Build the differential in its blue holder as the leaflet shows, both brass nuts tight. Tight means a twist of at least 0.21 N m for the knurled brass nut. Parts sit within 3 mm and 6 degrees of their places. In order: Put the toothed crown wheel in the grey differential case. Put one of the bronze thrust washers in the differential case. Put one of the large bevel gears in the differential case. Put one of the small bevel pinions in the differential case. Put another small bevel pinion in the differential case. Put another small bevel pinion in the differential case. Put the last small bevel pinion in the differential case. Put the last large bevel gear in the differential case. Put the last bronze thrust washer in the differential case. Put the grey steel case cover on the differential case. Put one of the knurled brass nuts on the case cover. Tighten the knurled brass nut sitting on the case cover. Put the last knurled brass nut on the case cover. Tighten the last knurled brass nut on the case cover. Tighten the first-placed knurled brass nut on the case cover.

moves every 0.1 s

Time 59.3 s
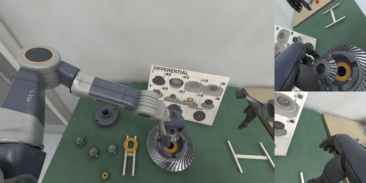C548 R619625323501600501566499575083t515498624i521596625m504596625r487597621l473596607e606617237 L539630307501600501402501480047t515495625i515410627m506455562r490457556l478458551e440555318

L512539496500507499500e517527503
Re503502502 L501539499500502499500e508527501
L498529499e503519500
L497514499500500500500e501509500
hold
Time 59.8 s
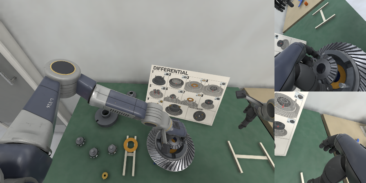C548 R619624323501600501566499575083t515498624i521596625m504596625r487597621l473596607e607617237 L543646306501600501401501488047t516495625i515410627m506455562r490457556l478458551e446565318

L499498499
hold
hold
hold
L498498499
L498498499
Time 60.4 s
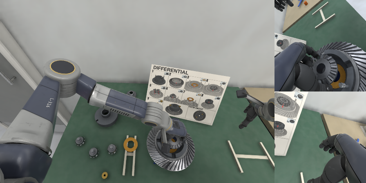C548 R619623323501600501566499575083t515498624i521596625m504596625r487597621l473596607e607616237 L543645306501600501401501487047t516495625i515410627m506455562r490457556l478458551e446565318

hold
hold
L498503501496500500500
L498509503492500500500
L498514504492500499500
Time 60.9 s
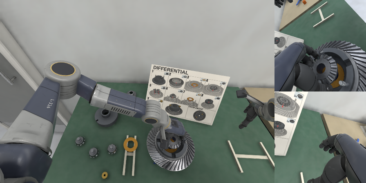C548 R619623323501600501566499575083t515498624i521596625m504596625r487597621l473596607e607616237 L542649307501600493401500487047t516495625i515410627m506455562r490457556l478458551e445566318

L499517502494500499500e500516498
L498517501e503513498
L499514499e503509499
L499508498
L499501499
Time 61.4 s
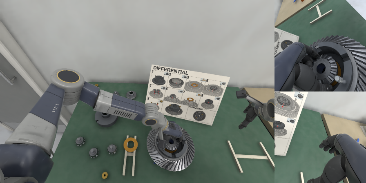C548 R619624323501600501566499575083t515498624i521596625m504596625r487597621l473596607e607617237 L542657308502599490401500487047t516495625i515410627m506455562r490457556l478458551e446573318

hold
hold
L499501498
L500503498
L500503499
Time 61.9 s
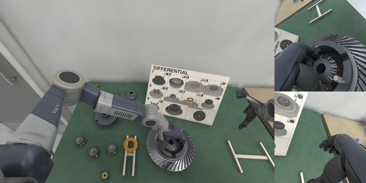C548 R619624323501600501566499575083t515498624i521596625m504596625r487597621l473596607e607617237 L543658308502599490401500487047t516495625i515410627m506455562r490457556l478458551e446574318

hold
L498500499
L497500499
L498501499
hold
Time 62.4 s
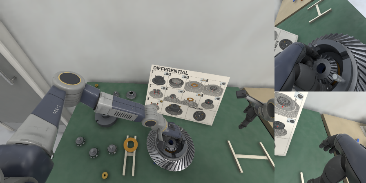C548 R619624323501600501566499575083t515498624i521596625m504596625r487597621l473596607e607617237 L542660308502599490401500487047t516495625i515410627m506455562r490457556l478458551e446575317

L499501499
L500501499
L499501499
L499501499t500479499
hold
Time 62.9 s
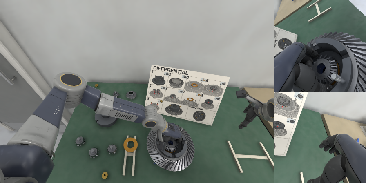C548 R619624323501600501566499575083t515498624i521596625m504596625r487597621l473596607e607617237 L542661308502599490401500487047t516495625i515410627m506455562r490457556l478458551e446576317

hold
L499500499t500484499i501514500
Lt500495500i500505500
L499499499t500501500i500499500
L499499499500499501500t500502500i500498500
L500499499500500501500t500503500i500497500
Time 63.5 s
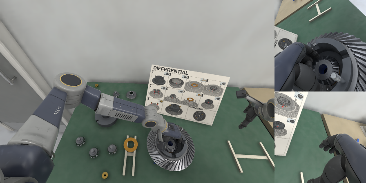C548 R619624323501600501566499575083t515498624i521596625m504596625r487597621l473596607e607617237 L543661308502599490401500487051t515497625i515408626m506455562r490457556l478458551e446577317

Li500497500
L499499498
L498497499
L498491499t500503500m500501502r500501501l500501501
L498483498t500504500i500501500m500501503r500502502l500501502e498487502
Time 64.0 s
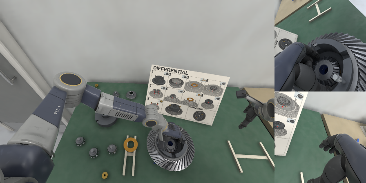C548 R619624323501600501566499575083t515498624i521596625m504596625r487597621l473596607e607617237 L543660308501599490401500487054t515499625i515405626m506455563r490457556l478459551e446576317

L499473498m500501504r500502502l500501503e498480503
L499466499t501504500l501500502
L499462499t501504500i500499500r500500501l501500501
L500462499m500500501r500500501l501500501
L499468499t500501500i500498500m500500504r500500503l501501502e496481501
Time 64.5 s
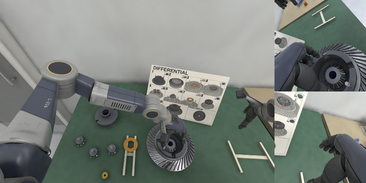C548 R619624323501600501566499575083t515498624i521596625m504596625r487597621l473596607e607617237 L543642308501599490401500487059t516504625i515405626m506456567r490459558l478460554e444565318

L499477499i500498499m500500505r500500504l501502503
L499487499i500498499m500500505r500500504l501502503
Lt499500499i500498499m500500504r500499503
Lr500500502l500500502
Lr500500502
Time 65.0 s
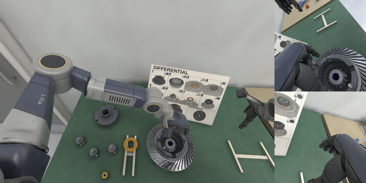C548 R619623323501600501566499575083t515498624i521596625m504596625r487597621l473596607e607616238 L543635308501599490401500487060t515504624i515402625m506456573r490459563l479462558e443560318

L498498499t500497500i500505500m500500501r500501503l500499502
L497488500500499500500t500488500i500513500r500501502
L494478504500497500500t500487500i500512500
L481479516500491499500t500488500i500512500
L468486528500485499500t500488500i500512500e466483493
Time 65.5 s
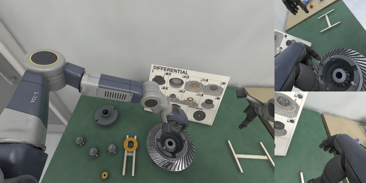C548 R619624323501600501566499575083t515498624i521596625m504596625r487597621l473596607e607616238 L539629311502599490402500481041t515492624i515416625m506456574r490460566l479461559e437557318

L459492537500481499500t500489500i500512500
L455497541500480500500t500490500i500512500
L455502542500480500500t500491500i500505500e465495487
L458504542500480500500t500492500i500505500e472496488
L459507541500480500500t501494499i501509498m500500499r500500499e477499489
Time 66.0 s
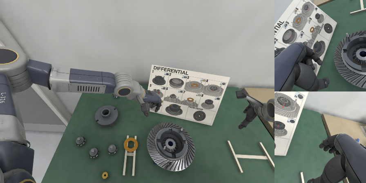C548 R619624323501600501566499575083t515498624i521596625m504596625r487597621l473596607e607617237 L517628333507599491416501446019t515477624i515430625m506457574r490460566l479461559e418552311

L459510540500480500500t500499500i500503500m500499500r501500500e478503489
L459513540500481499500t501492498i501508498m500500499r500500499e481505490
L460515540500481499500t501481495i502517495m500500497r500500497l500500497e487507493
L460515540500480500500t500497500i500502500m500501500r499500500l501500500e491507495
L460514538500480500500t499507502i498492502m500500501r500500501l500500501e493508496
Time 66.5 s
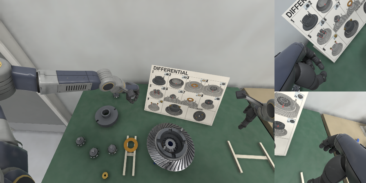C548 R619624323501600501566499575083t515498624i521596625m504596625r487597621l473596607e607617237 L495636356511599493441501419000t516462621i517446622m506457572r490460564l479461558e409555306

L461515537500481500500e493509496
L461517537501481500500i499493501e497512499
L460517539501481500500e499512500
L460515539500481500500
L462514539500481499500
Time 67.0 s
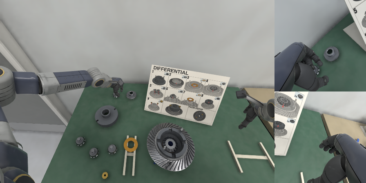C548 R619624323501600501566499575083t515498624i521596625m504596625r487597621l473596607e607617237 L473644377513599497474501404015t515474625i515433625m506456574r490460566l478461560e407560305

L464513537501482500500
L471511529501485500500e509511506
L479506520501489500500e507506504
L489502510500494500500e506505504
Le504502503
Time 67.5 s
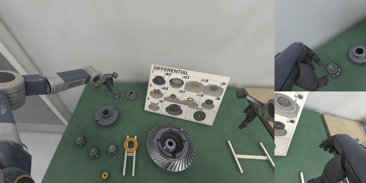C548 R619624322501600501566499575083t515498624i521596625m504596625r487597621l473596607e607617237 L459650391514599500497501400015t515475625i515433625m506456574r490460566l478461560e410566306

L500500499
hold
L500499500501499500500
L500501502501494500500
L500504505500489500500
